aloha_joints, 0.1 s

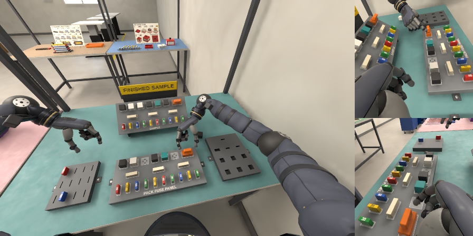R joints 63 22 -67 72 116 -98 -34, 427 -47 76, -67 -11 -73, -16 99 0, 39, tips 15 10 124, 15 84 125, 6 43 74, -10 41 65, -21 40 58. L joints 62 85 -64 100 130 -78 -43, 387 354 140, -37 -20 -91, -49 87 0, 42, tips 15 -8 124, 15 -86 125, 6 -44 74, -10 -40 66, -22 -39 59. Torso joints 687. Base. Head 0 45. Camera 132 1 551, 71 0 -71, 0 -100 0
[1.079, 1.483, -1.124, 1.752, 2.270, -1.370, -0.745, 0.43, 0.015, -0.008, 0.124, 0.015, -0.086, 0.125, 0.006, -0.044, 0.074, -0.010, -0.040, 0.066, -0.022, -0.039, 0.059, 1.095, 0.382, -1.167, 1.262, 2.033, -1.703, -0.600, 0.41, 0.015, 0.010, 0.124, 0.015, 0.084, 0.125, 0.006, 0.043, 0.074, -0.010, 0.041, 0.065, -0.021, 0.040, 0.058, 0.687, 0.000, 0.000, 0.000, 0.002, 0.786]

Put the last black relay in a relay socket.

[1.084, 1.482, -1.120, 1.751, 2.270, -1.376, -0.740, 0.43, 0.015, -0.008, 0.124, 0.015, -0.085, 0.125, 0.006, -0.043, 0.075, -0.010, -0.040, 0.066, -0.021, -0.039, 0.059, 1.150, 0.433, -1.156, 1.324, 2.025, -1.649, -0.591, 0.40, 0.015, 0.009, 0.124, 0.015, 0.084, 0.125, 0.006, 0.043, 0.074, -0.010, 0.040, 0.066, -0.022, 0.040, 0.059, 0.684, 0.000, 0.000, 0.000, 0.001, 0.786]
